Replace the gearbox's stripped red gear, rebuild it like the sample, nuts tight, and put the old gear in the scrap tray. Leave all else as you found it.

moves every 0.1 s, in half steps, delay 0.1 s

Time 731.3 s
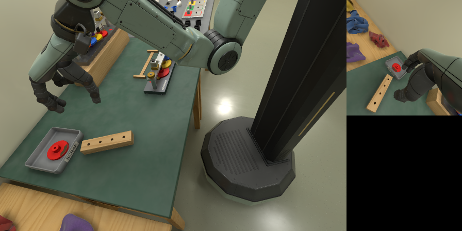C551 R428570325495600499401495484071t519511649i531601650m508602650r487548580e520571359

Rt500491500i500508500m500508500
Ri500506500m500506500
hold
hold
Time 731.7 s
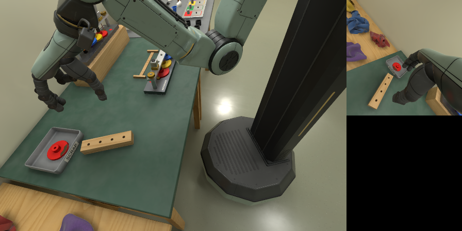C551 R430569326495600499401495484088t519503649i531610650m508610650r487548580e520571359

hold
hold
hold
hold
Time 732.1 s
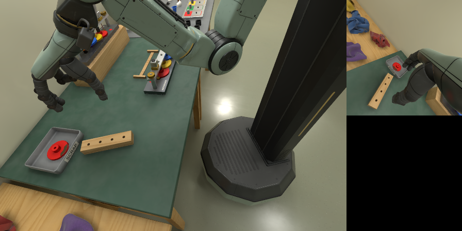C551 R430569326496600499401495484090t519501649i531611650m508611650r487548580e520571359

hold
hold
hold
hold
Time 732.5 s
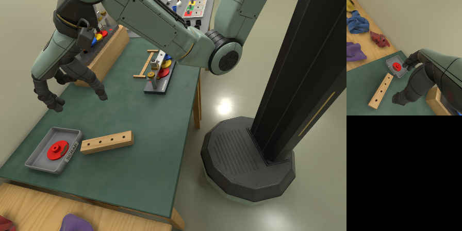C551 R430569326496600499401495484090t519501649i531611650m508611650r487548580e520571359

done
